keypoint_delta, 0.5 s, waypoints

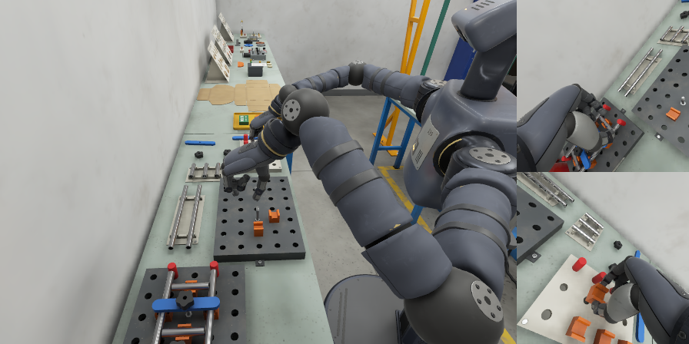R 13 560 1011, 0 100 0, -100 0 -5, 13, tips 15 27 124, 15 67 125, 7 44 68, -10 40 61, -21 40 55. L -21 369 458, 0 100 0, 95 0 -30, 17, tips 15 -25 125, 15 -69 125, 7 -43 75, -10 -40 66, -22 -39 60. Base. Camera 1504, 1 57 82, 100 -1 0

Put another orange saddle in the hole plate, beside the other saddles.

R491450410485500499511500501t501514496i502486496m500500497r500501497l500501498 L499500500496500501505500498t500500500i500500500m500500499r500500501l500500500
